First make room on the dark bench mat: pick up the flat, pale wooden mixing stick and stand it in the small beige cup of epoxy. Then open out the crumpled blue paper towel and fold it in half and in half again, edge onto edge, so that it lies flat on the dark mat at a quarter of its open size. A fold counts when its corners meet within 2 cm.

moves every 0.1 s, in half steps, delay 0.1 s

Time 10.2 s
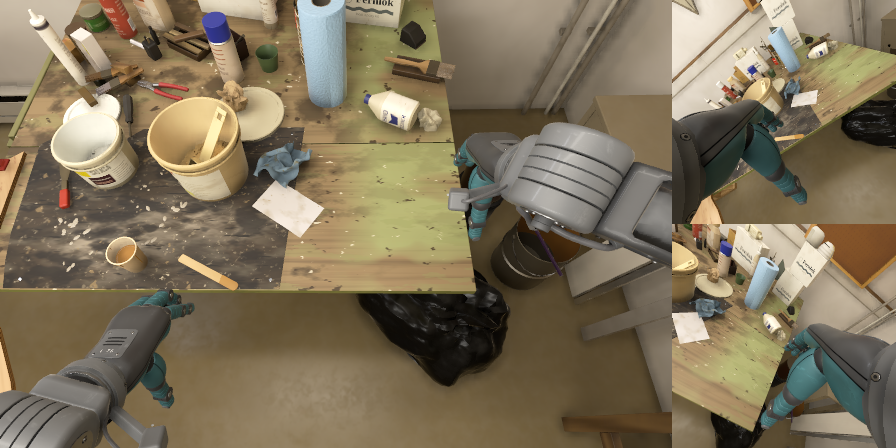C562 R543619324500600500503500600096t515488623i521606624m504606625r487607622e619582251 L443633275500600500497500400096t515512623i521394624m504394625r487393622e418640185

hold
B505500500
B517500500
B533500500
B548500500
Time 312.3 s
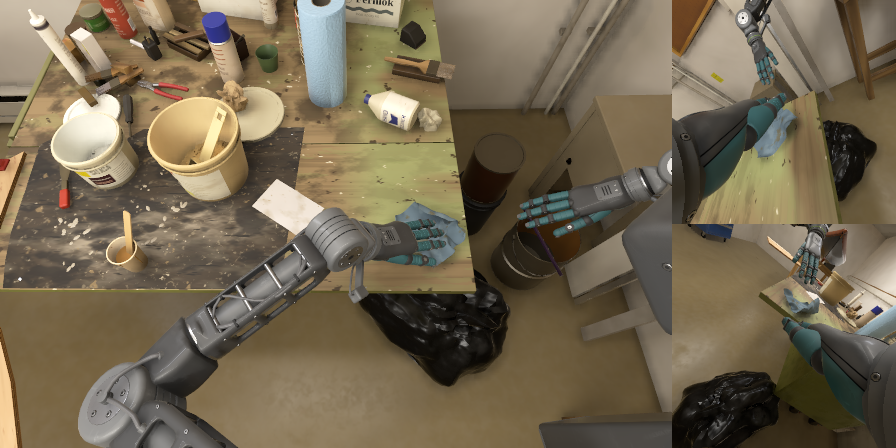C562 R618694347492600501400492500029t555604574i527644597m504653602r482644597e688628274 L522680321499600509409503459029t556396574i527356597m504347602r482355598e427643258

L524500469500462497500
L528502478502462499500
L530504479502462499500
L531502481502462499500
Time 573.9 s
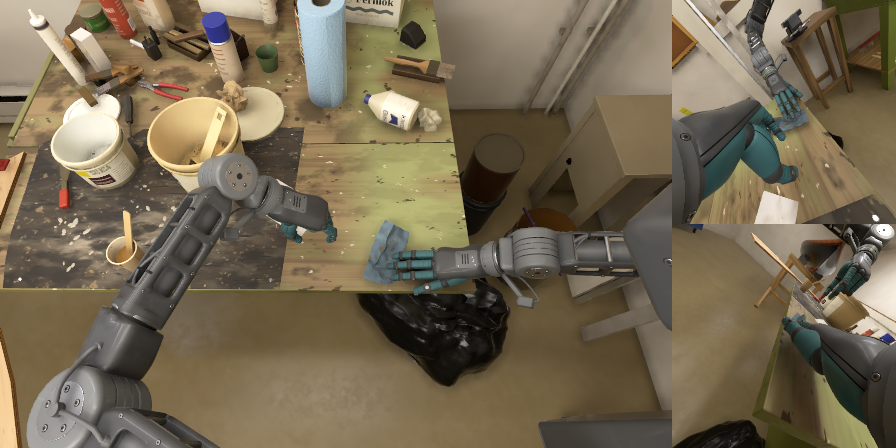C562 R547705323481597512402480508030t555604574i527644596m504654601r482645598e664638298 L484673333508600500401508507029t515484624i515423625m507456575r490460566e422630257

R504508495
R499498496
R495490496
R493486498i497497503
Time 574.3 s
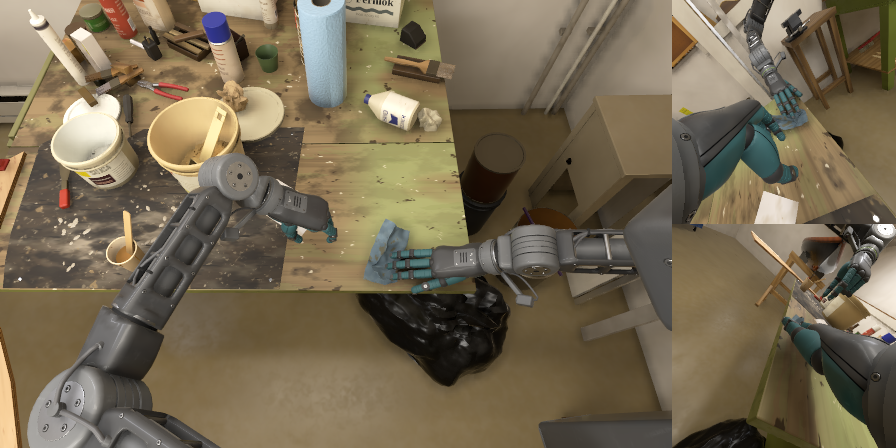C562 R546703323483598511402482508025t555604574i526638602m505649606r483645598e663638300 L484673333508600500401508507029t515484624i515423625m507456575r490460566e422630257

R496480495i499501500m504482513
R501476494i502506494m502487509e492478516
R509472498i503506494m501493504
R516470501499504496500i502505494m499500500
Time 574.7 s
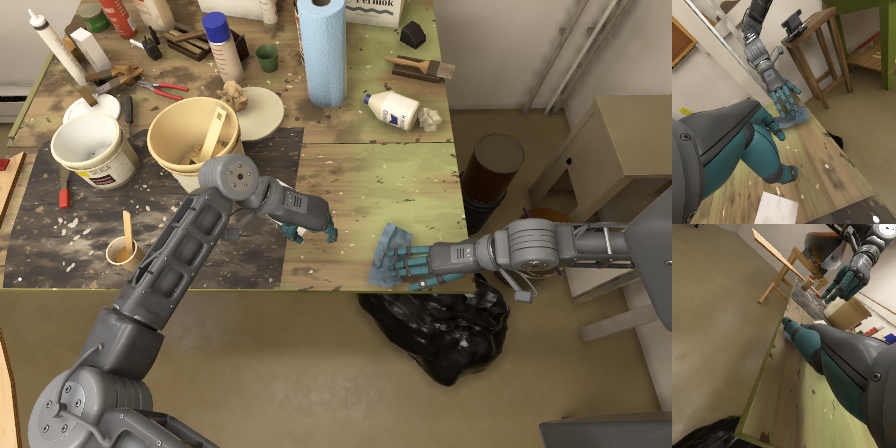C562 R545698322487599510401486509017t556604574i524638603m510634619r483645598e662636302 L484673333508600500401508507029t515484624i515423625m507456575r490460566e422630257

R530470499499510498500m496512491
R546476497499516498500m495520484
R559480497499520498500m496517485
R559482497500520500500
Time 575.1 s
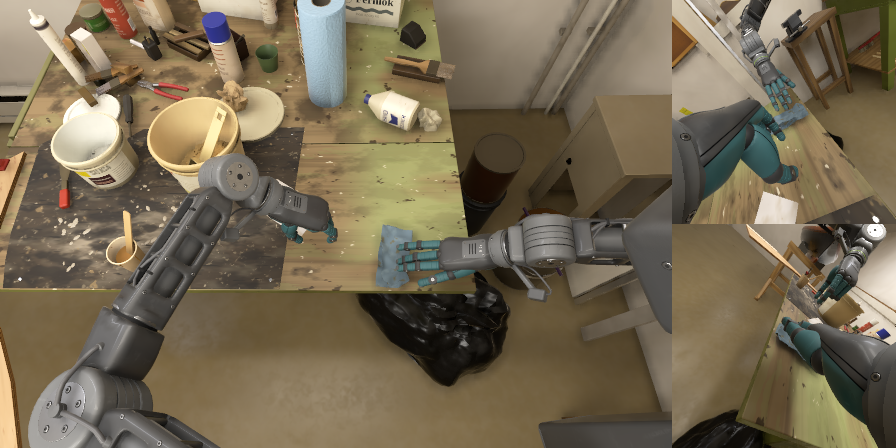C562 R550693322489599510402488515024t556604574i526643597m506643612r483645598e667632300 L484673333508600500401508507029t515484624i515423625m507456575r490460566e422630257

R549486497500516500500m499504496
R536490497500512500500
R520496500
hold
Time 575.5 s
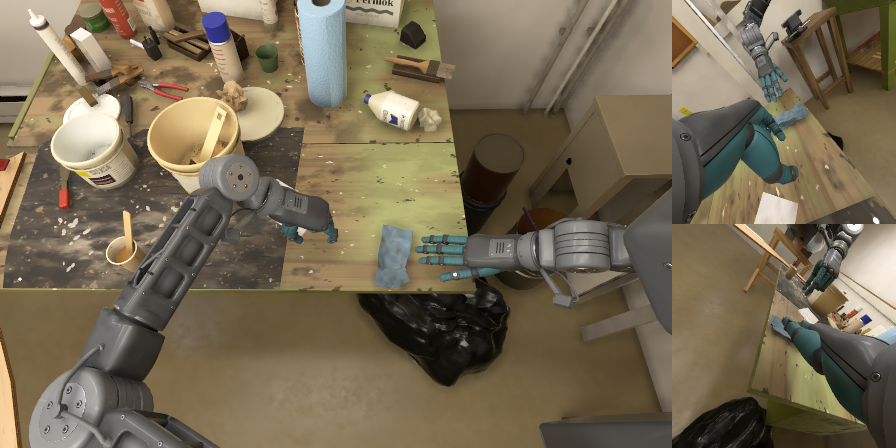C562 R560689322490599511404488526029t555604574i526643597m504654602r483645598e675630292 L484673333508600500401508507029t515484624i515423625m507456575r490460566e422630257

hold
hold
R500500500
Lt505497501i500496500m500500501
Lt530482499i501481499m499501515r500501506
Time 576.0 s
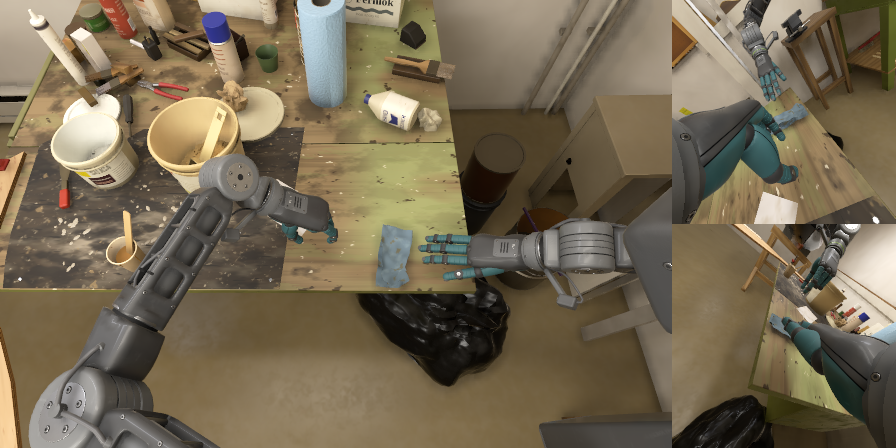C562 R561689322491599511404488527029t555604574i526643597m504654602r483645598e676629291 L484673333508600499401508507029t516484624i515422625m507456575r490460566e422630257

Lt550461486i505458491m497471545r499494531
Lt547442468i507449480m497418543r495453552
Lt519435456i509456475m499399513r494402528
Lt489447462i508477483m501425485r494410502
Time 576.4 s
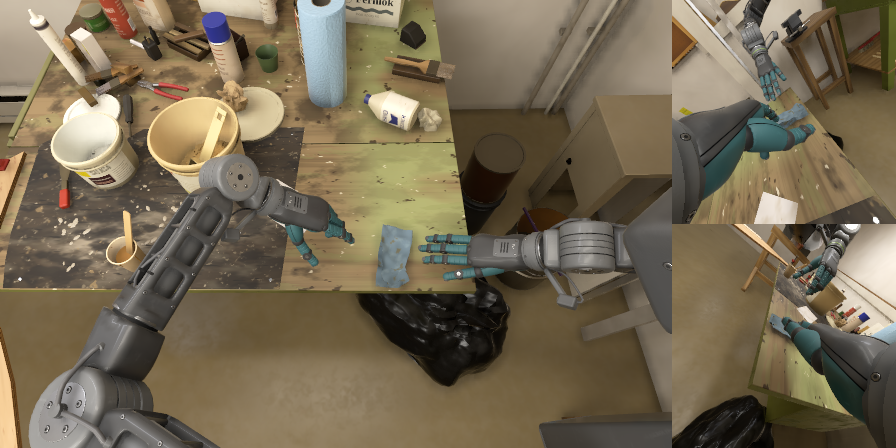C562 R561689322491599511404488527029t555604574i526643597m504654602r483645598e676629291 L484673333508600500401508507033t571437604i520375612m503404627r489436614e422630257

Lt488472479i505489490r496448482
Lt489488491i502496495m500489491r499485489
Lt495497499m500494495r499493494
Rt503498501i500499501m500498502 Lm500495495r499495495
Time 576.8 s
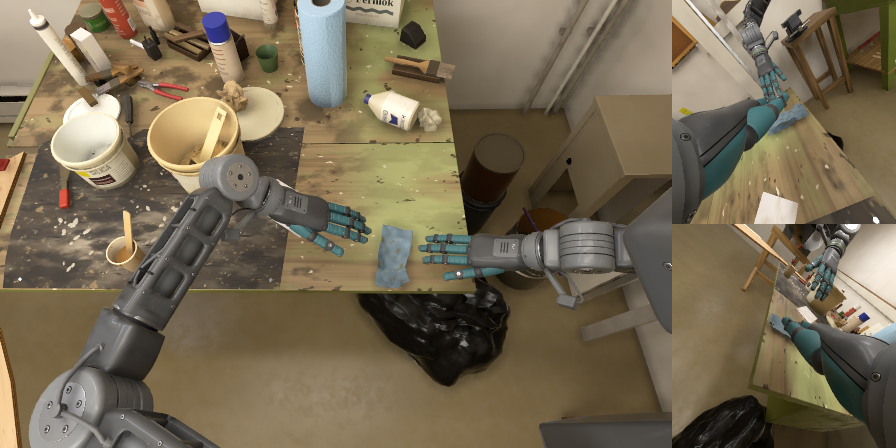C562 R561689322490599511404488527029t555604574i526643597m504654602r483645598e676629291 L484673333508600500401508507028t559397574i526357598m504350605r483361603e422630257

Rt519481512i497491510m500477518r500491508 Lr500496496
Rt521452530i492483516m499429522r502456523
Rt500424544i490468522m501400488r505412506
Rt456410539i492475516m502419458r507409462
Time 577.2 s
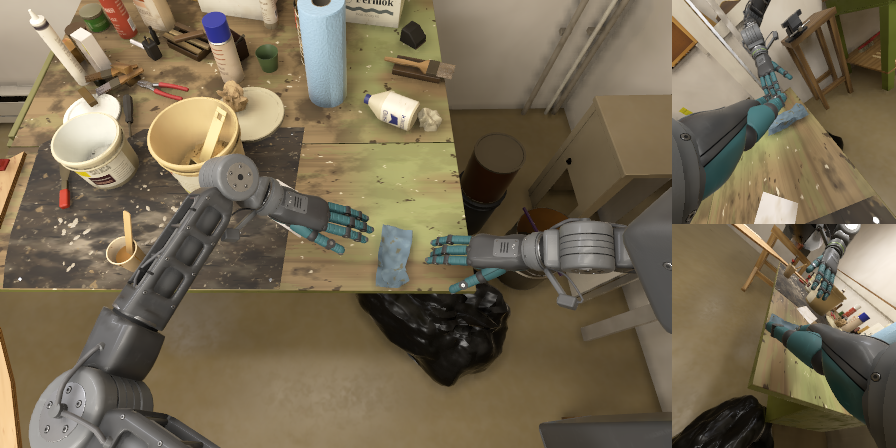C562 R561689322491599511404488527028t576574594i521631610m503603626r484616617e676629291 L484673333508600500401508507029t556397575i527357597m504347602r483356598e422630257

Rt446429521i497481510m502463456r505444451
Rt459459504i499492504r502485466
Rt483482497m501498493r500498491
Rt489493498m501500495r500500494
